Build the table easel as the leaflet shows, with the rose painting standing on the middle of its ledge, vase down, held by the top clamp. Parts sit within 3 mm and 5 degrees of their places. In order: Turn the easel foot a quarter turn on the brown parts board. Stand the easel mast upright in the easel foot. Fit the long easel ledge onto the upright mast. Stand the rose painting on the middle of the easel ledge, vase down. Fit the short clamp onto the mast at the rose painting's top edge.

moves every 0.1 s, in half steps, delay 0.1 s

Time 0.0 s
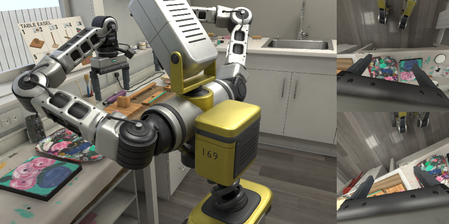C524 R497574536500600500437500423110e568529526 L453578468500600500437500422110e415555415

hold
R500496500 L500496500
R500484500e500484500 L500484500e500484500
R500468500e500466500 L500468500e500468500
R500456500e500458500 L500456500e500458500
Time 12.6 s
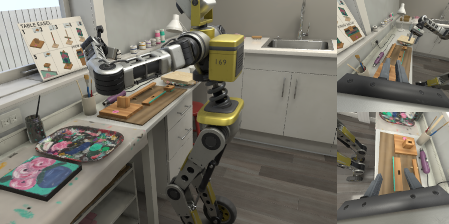C524 R493607649452570448413464532060e584594657 L432567565512533594597514483013e456560449

R419534464480536464500e420512521 L416546451530448458500
R429522472488532468500e421514512 L432544451524454466500
R435514476490530469500 L441542453521458469500
R442510478494528474500 L451538458519464473500
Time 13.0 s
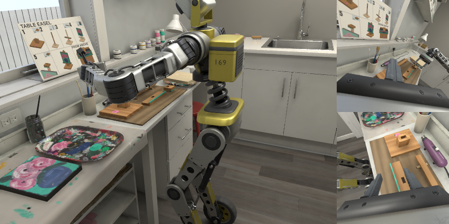C524 R476616641458574447419495558060e568596662 L414577554480513597596482522000e465563442

R452506483497524479500 L461536460517470477500
R459504485497522481500 L468534462516472479500
R459504485496524480500 L469534461514472480500
R457506484497526479500 L468536456516470479500
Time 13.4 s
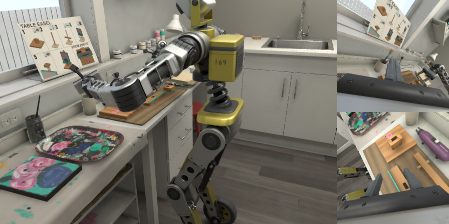C524 R465618637462579452432512572060e554598662 L405585545459506591583461540000e471569439

R455504481499528477500 L467540446519466476500
R455504478499530477500 L467544436520462475500
R452504478501534476500 L467546431519458473500
R446506470501544470500 L466556414524450466500
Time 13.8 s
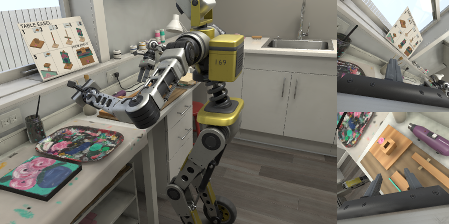C524 R455619632467584458452524585060e540599659 L398594534438504578562441552000e482583439

R439506462501552465500 L466566392532440460500e597612552
R444508459504556462500 L470572378533434456500e598614574
R451510458506558464500 L479570376531434456500e580600587
R461516457508556467500 L484564377531434456500e554582594
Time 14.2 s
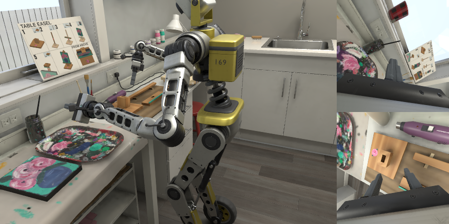C524 R442620624477593470493529595060e521597652 L391608511413513547517418554000e501605449

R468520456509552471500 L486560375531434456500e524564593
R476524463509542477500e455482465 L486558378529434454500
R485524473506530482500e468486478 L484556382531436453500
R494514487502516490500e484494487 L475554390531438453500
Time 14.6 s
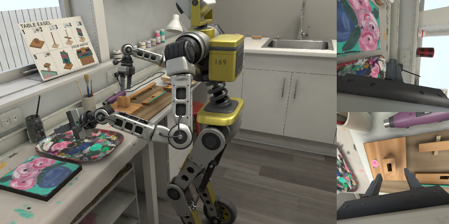C524 R435625615490598483535520591060e507594642 L388622483408539507465411530000e507619467

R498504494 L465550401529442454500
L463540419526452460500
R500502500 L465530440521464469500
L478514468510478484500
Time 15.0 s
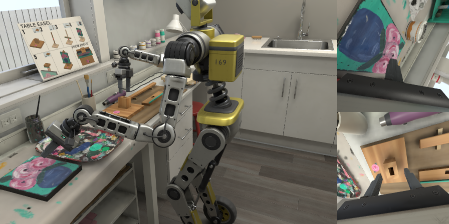C524 R434626613493599484543517589060e505593640 L382634461429569484432427489000e489620474

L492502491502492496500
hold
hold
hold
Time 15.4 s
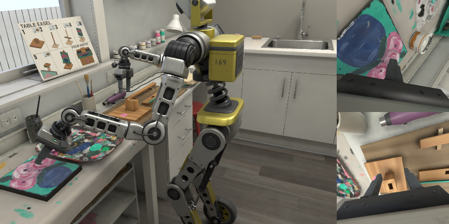C524 R434627613493598484543517589060e505593640 L379636457436574481429433479000e483617474

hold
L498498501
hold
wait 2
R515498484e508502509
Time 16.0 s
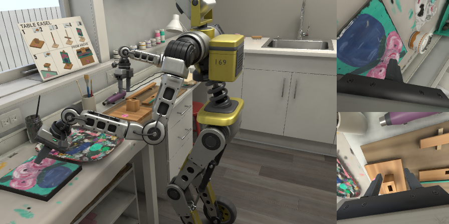C524 R434627613493598484542517589060e505593640 L379635457436574481429433479000e483617475

R532498467e516506515
R545500454e520510514 L500498500
R548502449e520506514
R544510452e518508509
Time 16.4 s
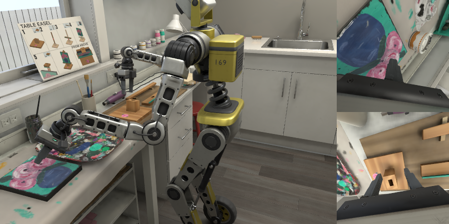C524 R442626606492598485542517589060e509595643 L379635457436574481429433479000e483617474

R534520460
R518534472
R504546483
R498550491
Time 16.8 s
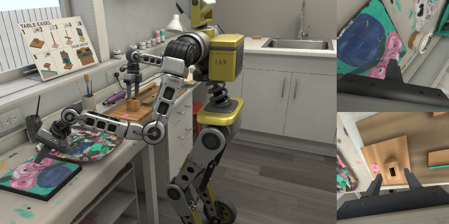C524 R448631598492599484543517589060e511597643 L379635457436574481429433479000e483617475

R496546493
R496534495
R497522497
hold
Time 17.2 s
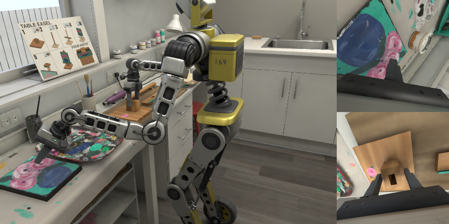C524 R447641597493598484543517589060e513601640 L379635457436574481429433479000e483617475

hold
R500500500500500500460
R500500500500500500460
R500500500500500500460
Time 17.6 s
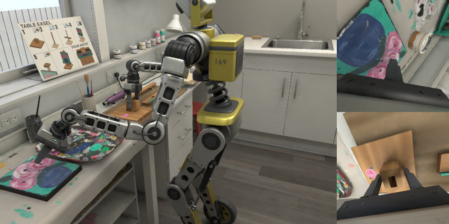C524 R447642597493599484543517589043e513601640 L379635457436574481429433479000e483617475

R500500500500500500490
R500500500500500500490
R500500500500500500490
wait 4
R500488500500498500500
R500478500500494500500
R498468501498482501500
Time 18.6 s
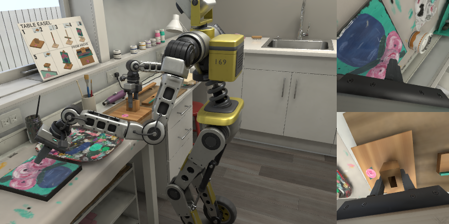C524 R447641597493599484542517589040e513600641 L379635457436574481429433479000e483617475

R498466504498470501500
R498468507498462501500
R497478505500454500500
R497488505500452500500
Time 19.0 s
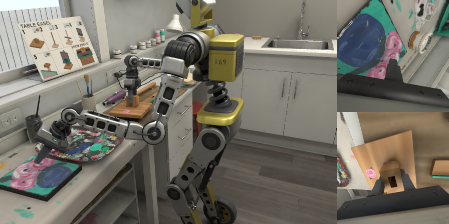C524 R447635598497598483518517597040e509595642 L379635457436574481429433479000e483617475

R497492503498452501500
R498492501498452501500
R498494501498452501500
R498496501498452501500
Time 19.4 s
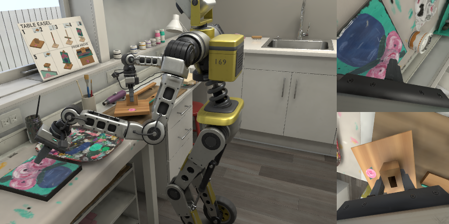C524 R446634598503598483485517597040e507592643 L379635457436574481429433479000e483617475

R499496498500452500500
R499496498500452500500e484492490
R499498498499450498500
R499500498497450500500
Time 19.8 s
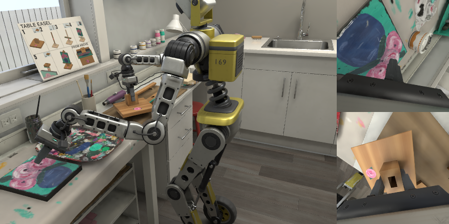C524 R446633598509599485450517585040e504590641 L379635457436574481429433479000e483617474

R500500497498452501500
R502504496500452500500
R502506496499452498500
R503510495499456498500
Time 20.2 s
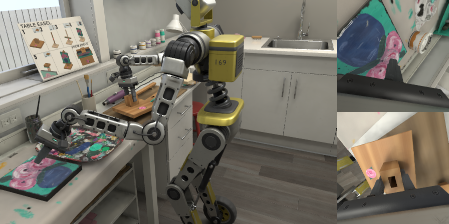C524 R446634598514598489422517560040e501587640 L379635457436574481429433479000e483618474

R503516495500462500500
R502518496500472500500
R502518499500484500500
R500514500499492498500
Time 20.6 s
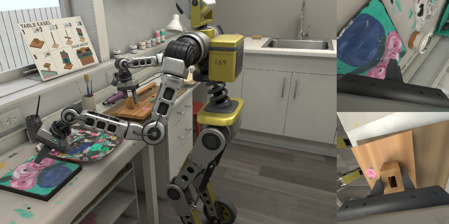C524 R447639597517598494408518534040e499587638 L379635457436574481429433479000e483618474

R500512500
R502508499
R502504499
hold
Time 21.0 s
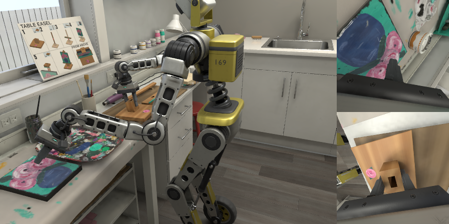C524 R447642597517598494407518532040e499588637 L379635457436574481429433479000e483618474

R500500500
hold
hold
R500498500
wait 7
R500500500500500500522
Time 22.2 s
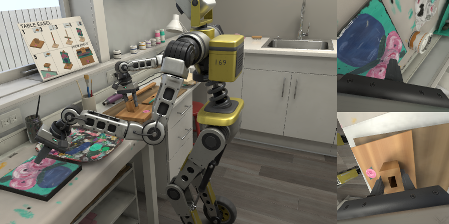C524 R447642597517598494407518532040e499588637 L379635457436574481429433479000e483618474

hold
hold
hold
R500496500
R498482501
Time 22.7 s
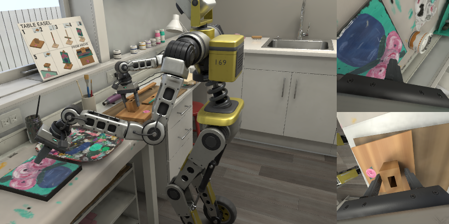C524 R447642597517598495407518532062e499587637 L379635457436574481429433479000e483618474

R495466504
R491452511500500503500
R484444521501500507500
R485448544502502514500
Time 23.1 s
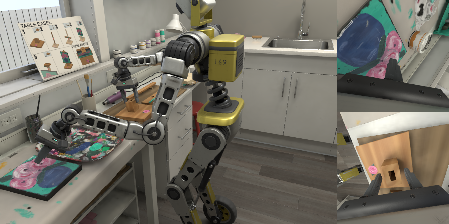C524 R445633598515599494407516532062e498583639 L379635457436574481429433479000e483618474

R486458567501502520486
R494476592504502520500
R503494608509504516500
R511510614517506504500
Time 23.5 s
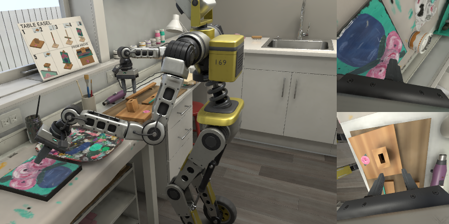C524 R443626612503600496406504533048e504580649 L379635457436574481429433479000e483618474

R515518616523506493500
R516522618531508484500
R519526621536508477500
R519524621537508476500
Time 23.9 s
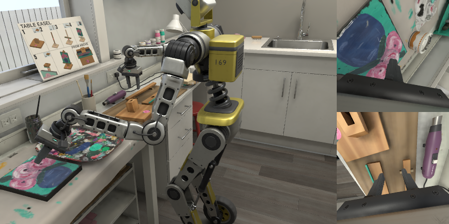C524 R446630641508598516408501539048e509576656 L379635457436574481429433479000e483618474

R519522621534506479500
R518518616530504485500
R517518606525504492500
R513516586519502497500e512506505
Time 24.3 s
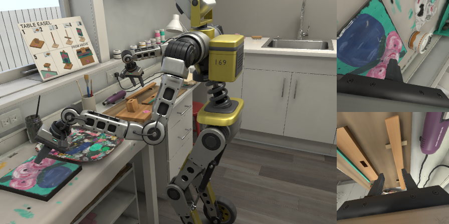C524 R450635667523590538410504544048e509574656 L379635457436574481429433479000e483618474

R508514564513500502500
R503508534
hold
hold
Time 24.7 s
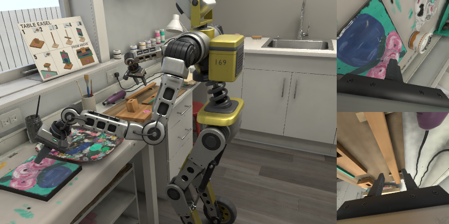C524 R452637679523587544410500545048e510575657 L379635457436574481429433479000e483618474

hold
R500500500
hold
R500510500500498500500 L497512500
R500524500 L496530498502500499500
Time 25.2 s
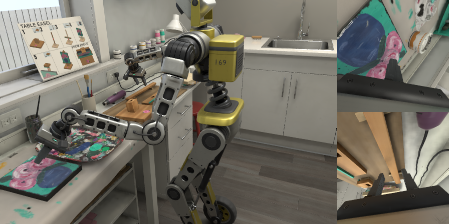C524 R451637679522587545410500544048e510576657 L379635457436574481429433479000e483618475

R499540498 L496540498
R499548498 L497538500
R502544499 L498528501
R500532500 L500518500
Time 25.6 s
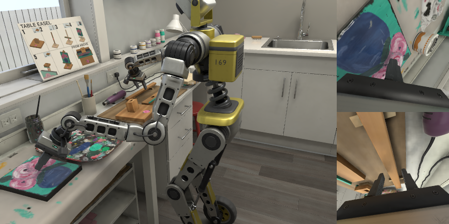C524 R451645679522587545410500544048e509579655 L378643457436575481428433479000e483618475

R500518500 L500510500
R499508498500498500460 L500508500
R500500500500498500460 L500508500
R500498500500500500470 L502508499
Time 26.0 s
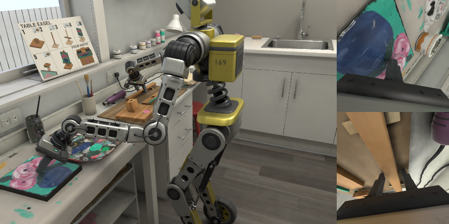C524 R451650678522587545410500543027e509581653 L378646457436575481429433479000e484618476

L500508500
L500506500
L500506500
L500506500
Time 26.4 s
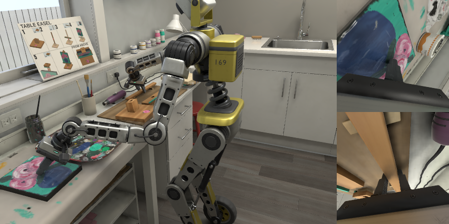C524 R451649678522587545410500543027e509581653 L378647457436575481428433479000e484619476

R500500500
hold
hold
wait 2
R499482498 L507508496
